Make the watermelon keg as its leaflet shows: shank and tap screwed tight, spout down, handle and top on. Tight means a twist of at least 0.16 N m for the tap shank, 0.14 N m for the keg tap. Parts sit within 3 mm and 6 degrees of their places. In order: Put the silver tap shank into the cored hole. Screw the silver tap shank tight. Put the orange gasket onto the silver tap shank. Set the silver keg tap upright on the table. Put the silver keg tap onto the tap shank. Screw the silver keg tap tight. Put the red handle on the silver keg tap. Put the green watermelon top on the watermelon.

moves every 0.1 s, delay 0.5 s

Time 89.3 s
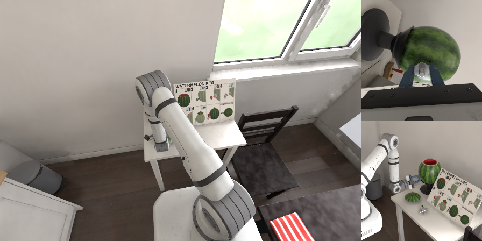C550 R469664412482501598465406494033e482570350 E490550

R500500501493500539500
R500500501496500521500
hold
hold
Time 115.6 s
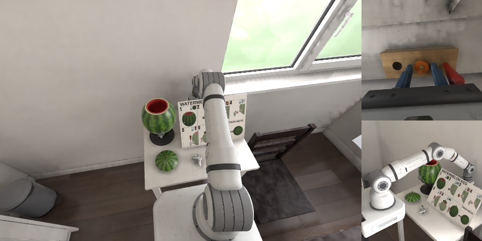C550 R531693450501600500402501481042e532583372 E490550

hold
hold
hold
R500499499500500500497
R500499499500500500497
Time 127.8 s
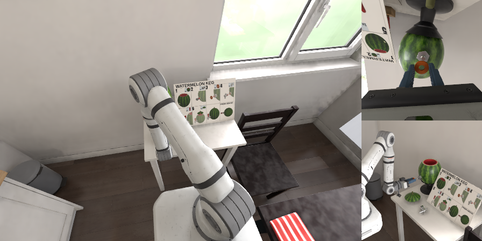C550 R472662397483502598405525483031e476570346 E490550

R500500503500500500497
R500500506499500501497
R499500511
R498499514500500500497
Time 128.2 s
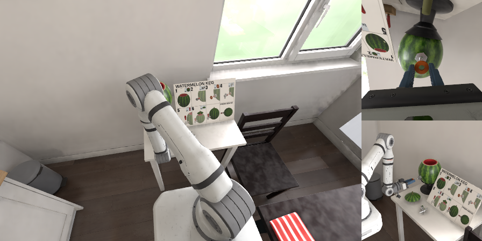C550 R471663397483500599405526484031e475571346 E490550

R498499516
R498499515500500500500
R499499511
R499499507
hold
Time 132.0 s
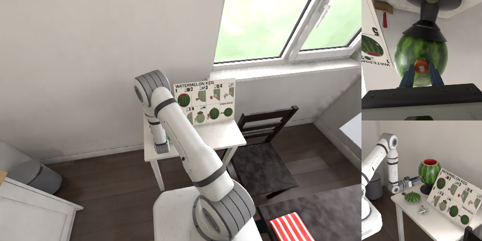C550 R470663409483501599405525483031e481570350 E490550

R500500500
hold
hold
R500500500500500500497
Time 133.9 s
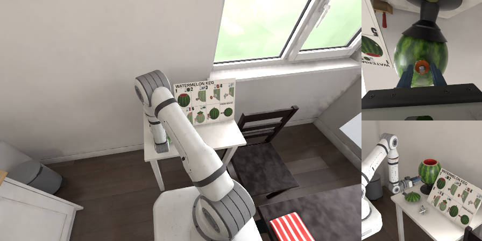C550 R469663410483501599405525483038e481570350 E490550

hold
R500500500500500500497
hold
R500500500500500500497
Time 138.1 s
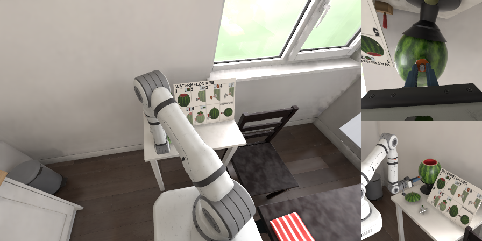C550 R470663408483501599405525483020e480570349 E490550

hold
hold
R500500500
R500500500500500500497
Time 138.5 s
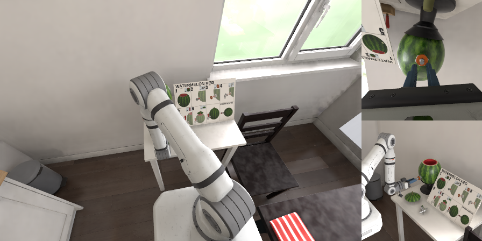C550 R471663399483501599405525483020e477570346 E490550

hold
hold
hold
hold
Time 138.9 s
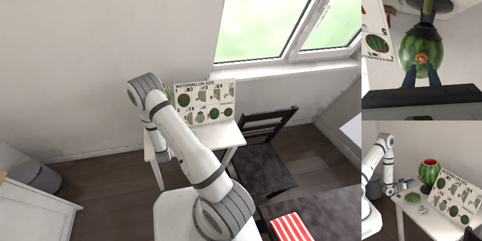C550 R472663397483501599405525483025e476570346 E490550

hold
R503498497497499503500
R506496494494499505500
R511493490490499508505
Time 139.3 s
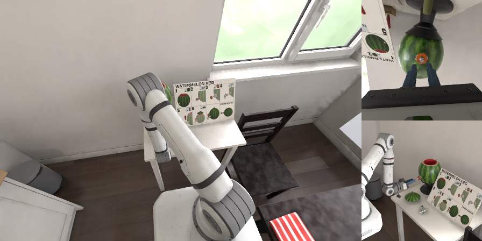C550 R472663397483501599405525483022e476570346 E490550

R515492487487499510504
R519494488485501511500
R522498492484503510500
R525504501484506508500
R528508509485509506503
R531511514486512504500
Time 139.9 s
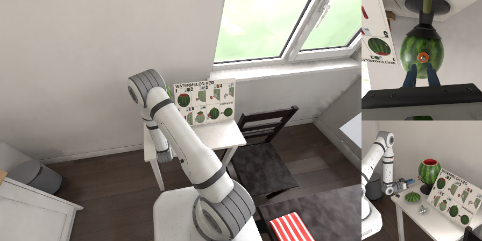C550 R475661394481509598403515480023e481562344 E490550

R532512514486513503500
R533512512486513503500
R533512511486513504500
R532512510486514504500
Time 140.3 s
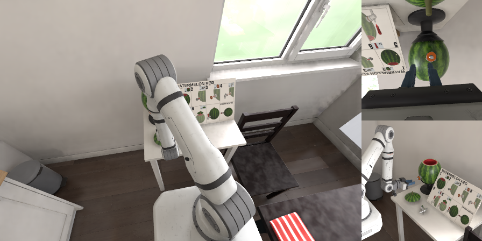C550 R484661393484528595401498484026e490552343 E490550

R530513508486514505503
R528513506487513505500
R528513504487513506500
R526512502487513506500
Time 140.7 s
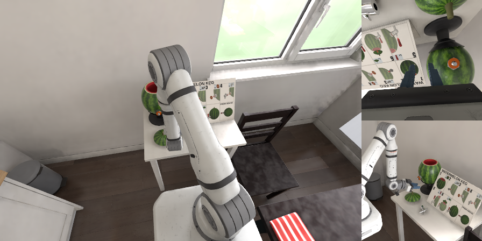C550 R495666397497543590400493500029e497548344 E490550

R525512500487513507500
R523512497488512508500
R521511497488512509504
R518511496488512509500
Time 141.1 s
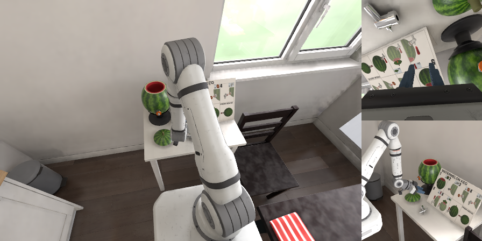C550 R507671401509559580403488520032e506544345 E490550

R516511496488512509500
R514512494488511510500
R511511494488511511500
R509511493488511511500
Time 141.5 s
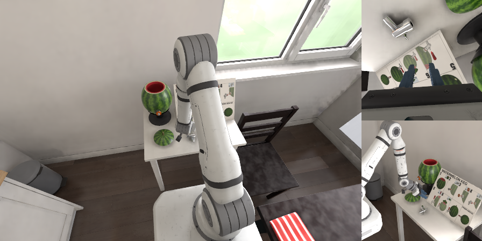C550 R518676401516574566410484539032e513542345 E490550

R507510493489512511503
R505510493490511511500
R504509494490511512503
R503508494490511512500
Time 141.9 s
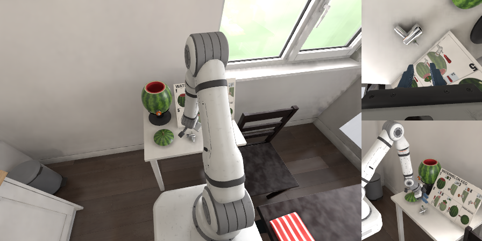C550 R524681399515585550420481556036e520541346 E490550

R502507494490512512500
R501506494491512512500
R499506495491511512500
R498505497491511513500
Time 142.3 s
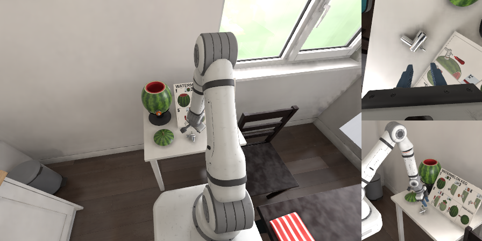C550 R527685397508594534433479571039e526541348 E490550

R498504497491511513503
R498503498491512513500
R497503498491512513504
R496503500492511513500
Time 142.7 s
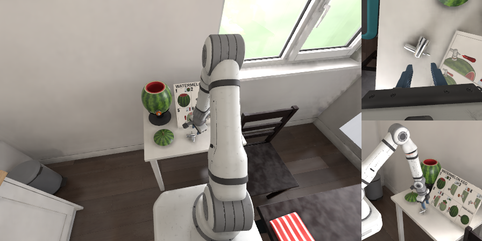C550 R528688394496598521449480584040e532543350 E490550

R496502500492511513500
R496502500491511513500
R496501501491511513500
R496501501492510512500
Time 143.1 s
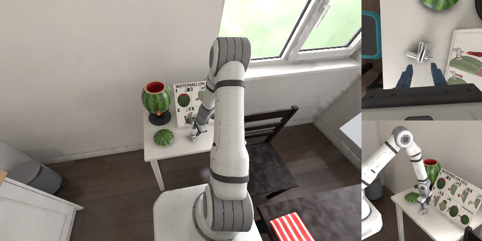C550 R527690393479597509469484594044e538547353 E490550

R496500502494509511505
R497501501495507508500
R498500502497504506500
R499500501498502503497
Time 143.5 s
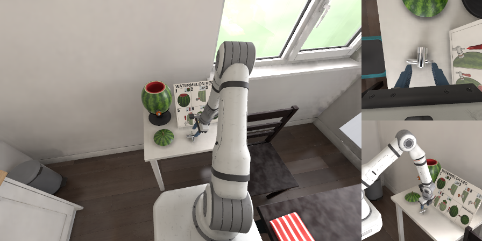C550 R525691393463593502486492599044e544551356 E490550

hold
hold
hold
hold
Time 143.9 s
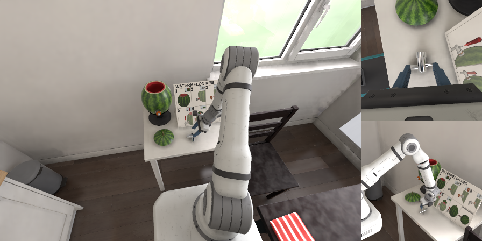C550 R524691393451587499499500600049e547554358 E490550

hold
R499500500
R498502500
R497503499
R497504499
R496504499
R496505499
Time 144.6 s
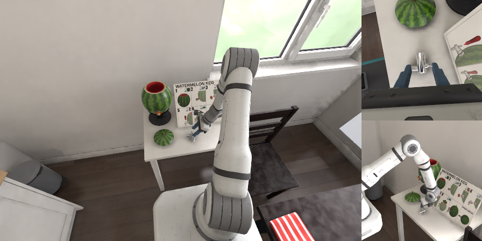C550 R523691394449586499500501600046e547555358 E490550

R496504500501501500500
R496504500
R496504500
R496505500
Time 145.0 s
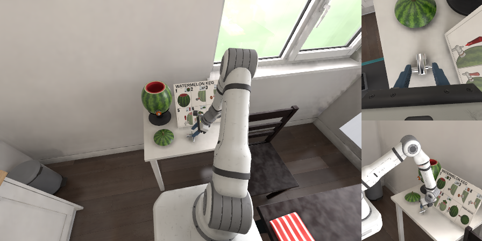C550 R522693393449586499500501600046e547556359 E490550

R496505500
R496505499
R496505499
R496505500
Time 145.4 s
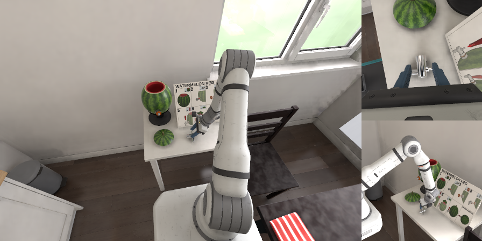C550 R521695393449586500501500600046e546557360 E490550

R496504501
R497504500
R497505500500501500500
R497505500
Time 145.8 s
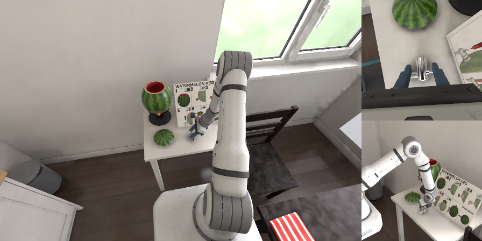C550 R519697393449586500501500600046e545558360 E490550

R497505500
R497505500
R498505500
R499505500
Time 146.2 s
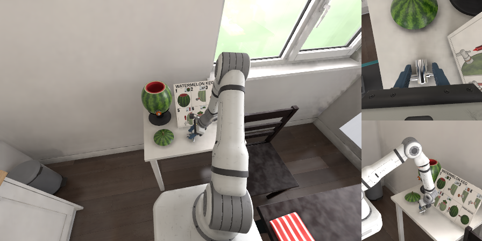C550 R518699393449586500501500600046e544560361 E490550

R499506500
R498506500
R498505500
R499504500
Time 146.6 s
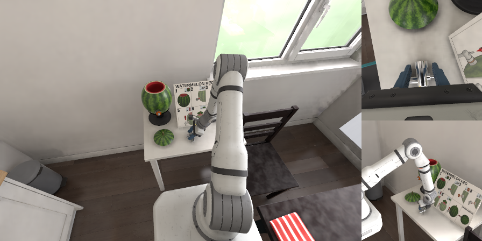C550 R516701393449586500501500600046e543562363 E490550

R499503500
hold
R500500500
hold
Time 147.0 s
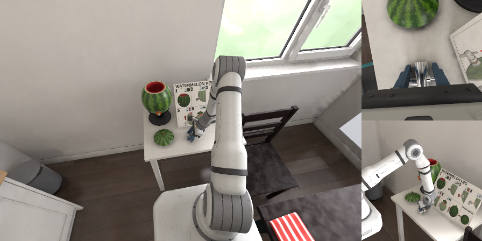C550 R516703393449586500502500600046e543564364 E490550

hold
hold
hold
hold
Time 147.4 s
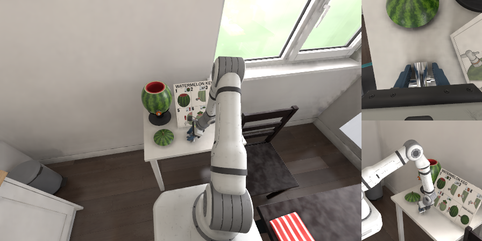C550 R516704393449586500502501600046e543564364 E490550

R500499499
R500499498
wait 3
R500499500500500500460
R500499500500500500460
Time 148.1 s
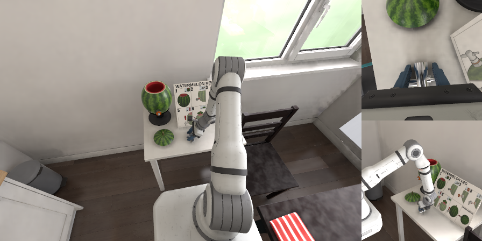C550 R516704393449586500502500600046e543564364 E490550

R500499500500500500460
R500500500500500500465
hold
hold
hold
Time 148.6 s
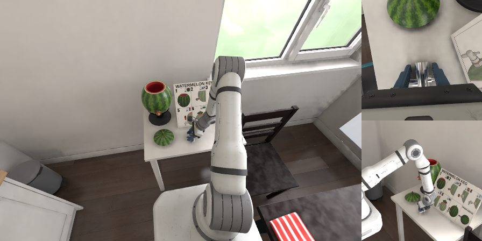C550 R516703393449586500502500600039e543564364 E490550

hold
R500496500
R500492500
R500485499
R500482499
R500479500
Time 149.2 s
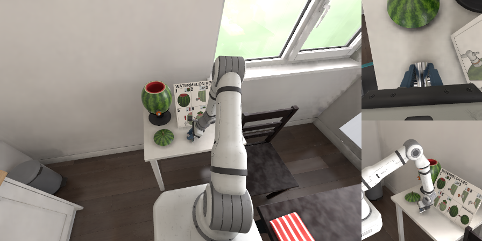C550 R516703393449586500502500600029e543564364 E490550

R500480500
R500484500
R500490500
hold
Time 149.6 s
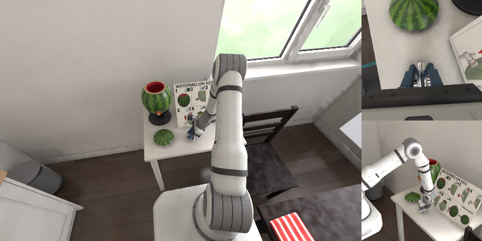C550 R516699393449586501502500600029e542560362 E490550

hold
hold
R503501498501498497500
R508502497503495494500
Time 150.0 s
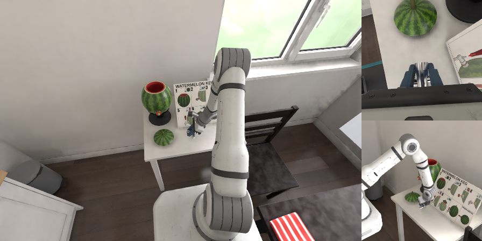C550 R516692393449586501502500600029e542555359 E490550

R513503497505492490500
R517504497506490487500
R518505497507489486500
R519504497507489486500
R520504498507489486500
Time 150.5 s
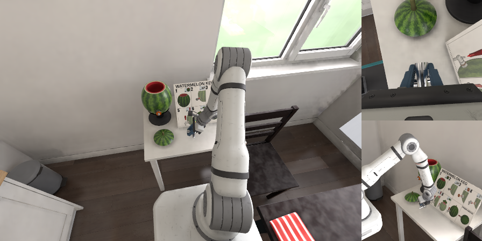C550 R516692393450587500501500600029e542555358 E490550

R520503499507489486500
R519502501507489486500
R518501502508489486500
R518501503508489486500
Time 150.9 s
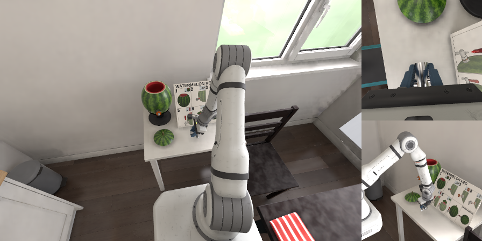C550 R523694392466594503485492599029e540552356 E490550

R517500503508488487500
R516499505508488487500
R515498506509488487500
R514497507509489487500
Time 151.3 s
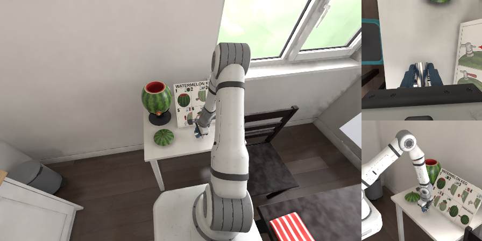C550 R531696392484598508468487594029e538550355 E490550

R512496508509489488500
R511494509509488488500
R509493510510488488500
R508491512511488489500
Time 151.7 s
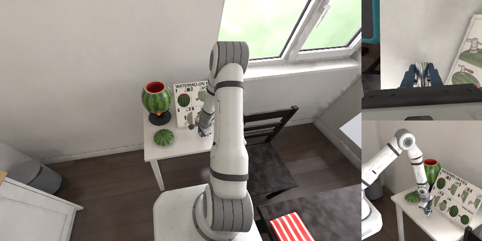C550 R537696393498598517453484586029e537549355 E490550

R507490512511489489500
R506490512511489489500
R503490511511488489500
R500492510511488490500
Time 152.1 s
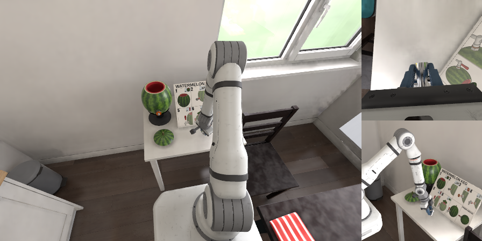C550 R542694397511595530436483575029e536549354 E490550

R498494509511488490500
R496497506510488490500
R494498504510487490500
R492500501511487491500
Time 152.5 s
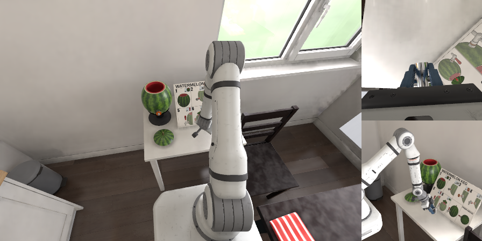C550 R545690403519585549421484559029e534549355 E490550

R491503498511486492500
R488506494510486492500
R485507490510486493500
R481510484511485494500
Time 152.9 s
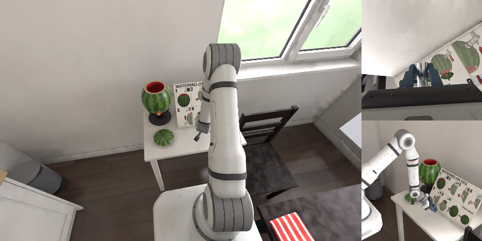C550 R544688406520574564410488542029e532553357 E490550

R479512479511485495500
R480513475511486496500
R483512475510488498500
R487510478508491499500
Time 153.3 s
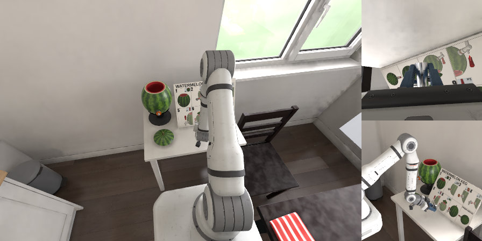C550 R541689405516564576403494525029e531559361 E490550

R491507483505494500500
R494503490503497500500
hold
hold
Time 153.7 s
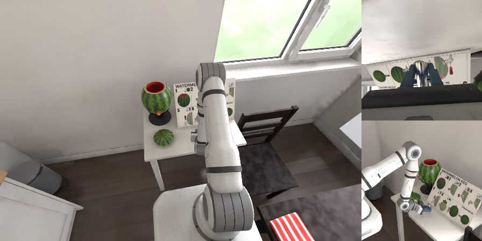C550 R532694396502549587400499503029e530578370 E490550

hold
hold
R500501500
R500502500
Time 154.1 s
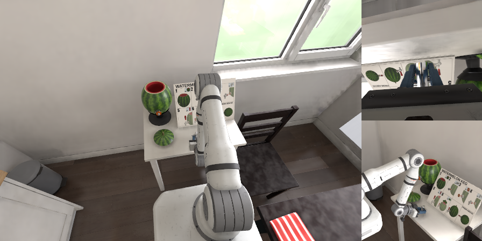C550 R529697390496544590400500495029e529585372 E490550

R500503501
R500503501
R500503500
R500502499
R500502500
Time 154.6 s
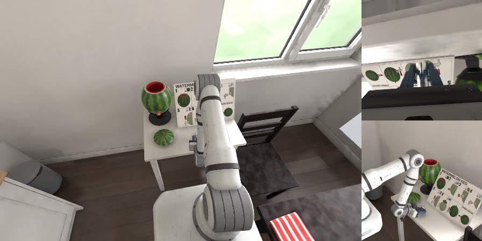C550 R529697391496544590400500495029e529586372 E490550

R500502500
R500503501
R500503500
R501502500
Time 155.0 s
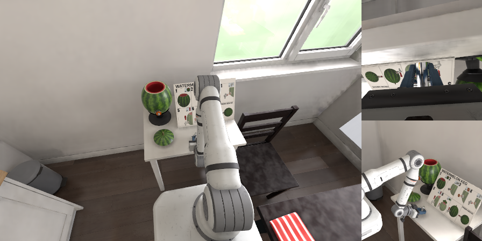C550 R529699391496544590400500495029e529587372 E490550

R501502499
R500502499
R500503499
R500503499
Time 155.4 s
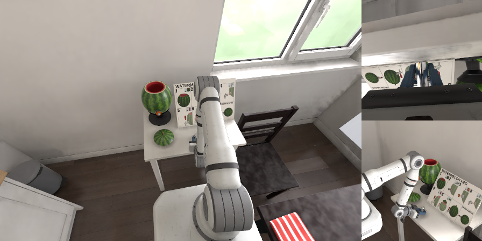C550 R529700391496544590400500495029e529589373 E490550

R500502500
R500502500
R500502500
R500503500
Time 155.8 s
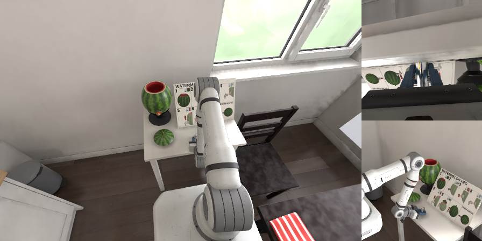C550 R529701391496544590400500495029e529590373 E490550

R500500500
hold
R500499500
hold
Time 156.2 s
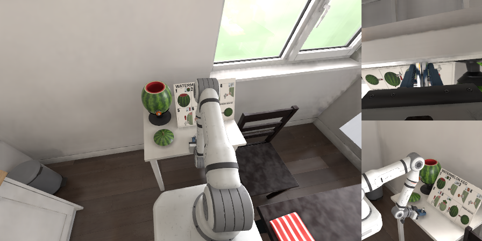C550 R529702391496544590400500495029e529591373 E490550

hold
hold
R500500500500500500515
R500500500500500500503
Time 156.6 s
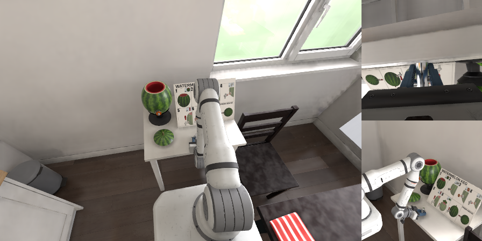C550 R529702391496544590400500495029e529591373 E490550

R500500500500500500511
hold
hold
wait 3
R500497495
